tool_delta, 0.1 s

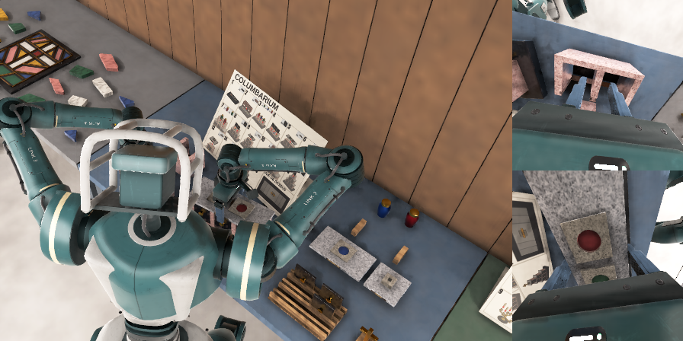R -27 1194 895, 0 100 0, -51 0 -86, 94. L -303 1200 1031, 0 100 0, -76 0 65, 40. Base. Camera 1308, 3 75 66, 100 -4 0

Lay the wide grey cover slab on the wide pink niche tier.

R500500498500500500490 L500500499 B500500500
